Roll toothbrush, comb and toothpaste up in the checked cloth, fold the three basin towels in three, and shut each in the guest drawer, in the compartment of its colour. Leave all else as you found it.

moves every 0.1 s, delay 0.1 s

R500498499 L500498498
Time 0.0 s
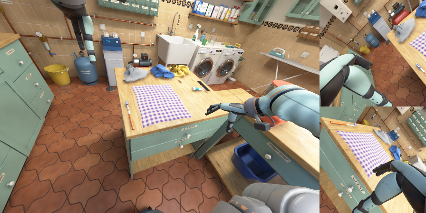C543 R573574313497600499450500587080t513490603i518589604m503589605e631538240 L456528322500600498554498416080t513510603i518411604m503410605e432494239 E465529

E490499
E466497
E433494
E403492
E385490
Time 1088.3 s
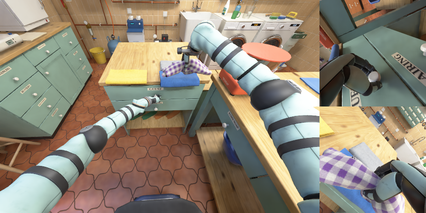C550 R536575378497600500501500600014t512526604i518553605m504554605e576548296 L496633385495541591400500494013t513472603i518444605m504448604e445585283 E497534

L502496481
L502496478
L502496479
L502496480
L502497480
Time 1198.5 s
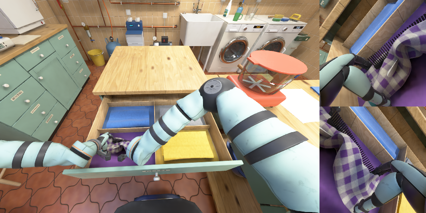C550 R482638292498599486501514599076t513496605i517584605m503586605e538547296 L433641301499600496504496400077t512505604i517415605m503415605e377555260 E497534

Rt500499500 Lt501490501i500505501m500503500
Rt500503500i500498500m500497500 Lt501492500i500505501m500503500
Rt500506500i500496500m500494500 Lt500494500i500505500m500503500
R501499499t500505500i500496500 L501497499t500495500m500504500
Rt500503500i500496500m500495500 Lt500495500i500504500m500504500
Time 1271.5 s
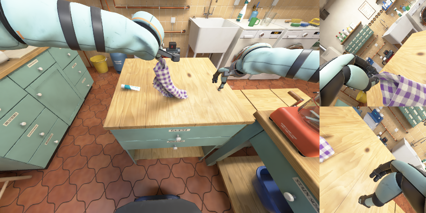C550 R574582350497600501501499600046t512510605i518569605m503569605e614523268 L497550356504591541488541409000t512461602i519451605m503450604e428507284 E497534

hold
hold
R499498498
hold
hold
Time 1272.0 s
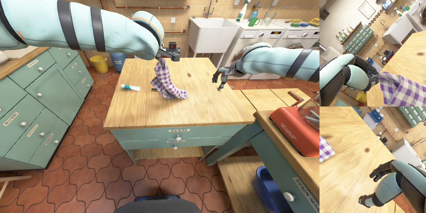C550 R574582350497600501501499600046t512510605i518569605m503569605e614523268 L497550356504591540488541409000t512461602i519451605m503450604e428507284 E497534

hold
hold
hold
hold
hold
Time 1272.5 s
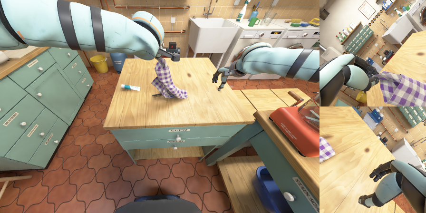C550 R574582350497600501501499600046t512510605i518569605m503569605e614523268 L497550356504591540488541409000t512461602i519451605m503450604e428507284 E497534

hold
hold
hold
hold
hold
hold
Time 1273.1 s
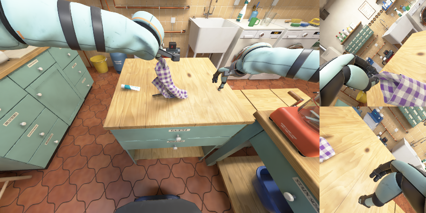C550 R574582350497600501501499600046t512510605i518569605m503569605e614523268 L497550356504591540488541409000t512461602i519451605m503450604e428507284 E497534

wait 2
L502493498502501499500
L506488497504502499500
L507486497505502500500
L507485497504502499500
R499498499 L506485498504502499500
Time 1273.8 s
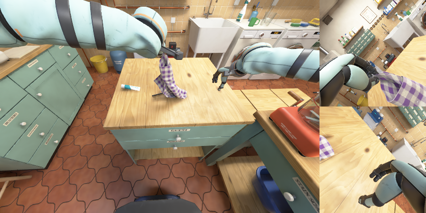C550 R574582350497600501501499600046t512510605i518569605m503569605e614523268 L500545356506589545486546412000t512461602i519451605m503450604e429506283 E497534

L506486498504502499500
L506487498504502499500
L505487499505501499500
L506486500505501499500e506497499
L507486499504502499500
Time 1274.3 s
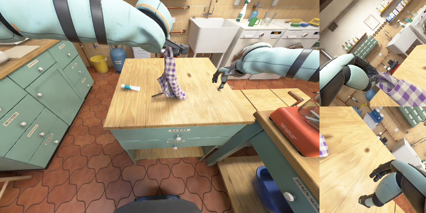C550 R574582350497600501501499600046t512510605i518569605m503569605e614523268 L504538356509585552484553416000t512461602i519451605m503450604e430505283 E497534

L505485497504502499500
L503485497504501499500
L503485497503501499500
L504485497503502499500
L504485497504501500500
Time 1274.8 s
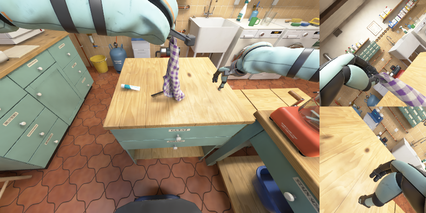C550 R574581350497600501501499600046t512510605i518569605m503569605e614523268 L507530355512581557483558421000t512461602i519451605m503450604e431502281 E497534

L503484498504501499500
L502484498503501499500
L502486498503501499500
L501491498
hold
